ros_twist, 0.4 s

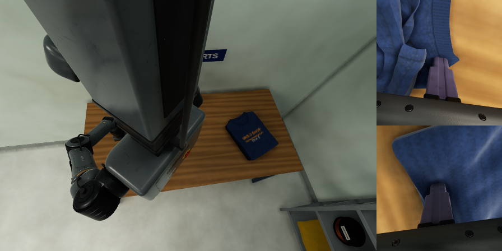R 297 -227 22, 0 0 -100, -76 65 0, 0. L 405 -31 14, 0 0 -100, 64 77 0, 0. Base. Camera -174 143 1271, 20 -40 -89, -82 -57 8

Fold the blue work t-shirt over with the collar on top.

right_twist: {linear: {x: -0.009, y: -0.009, z: -0.001}, angular: {x: 0.00, y: 0.00, z: 0.00}}
right_gripper: {position: 0.000}
left_twist: {linear: {x: 0.000, y: 0.000, z: 0.000}, angular: {x: 0.00, y: 0.00, z: 0.00}}
left_gripper: {position: 0.000}
cmd_vel: {linear: {x: 0.000, y: 0.000}, angular: {z: 0.000}}
